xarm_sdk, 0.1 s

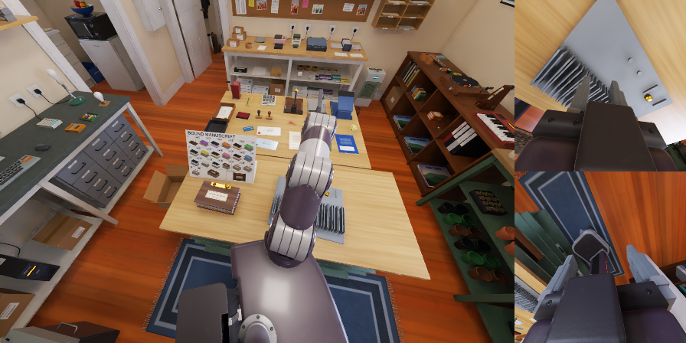R 255 -418 307, 1 -1 -100, -56 -83 0, 94. L 253 537 127, -1 0 -100, 97 23 -1, 37. Base. Head 80 53. Camera -46 74 925, 10 59 -80, 99 -17 0
right.set_servo_cartesian([255.1, -417.6, 306.7, 179.9, -0.7, -33.9])
right.set_gripper_position(850)
left.set_servo_cartesian([253.1, 537.2, 127.3, -179.3, -0.2, 103.3])
left.set_gripper_position(334)
base.move(0.0, 0.0, 0.0)
head.move(80.1, 53.4)

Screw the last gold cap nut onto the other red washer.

right.set_servo_cartesian([255.2, -417.6, 306.6, 179.9, -0.7, -34.0])
left.set_servo_cartesian([314.3, 524.9, 118.6, -180.0, 0.2, 118.8])
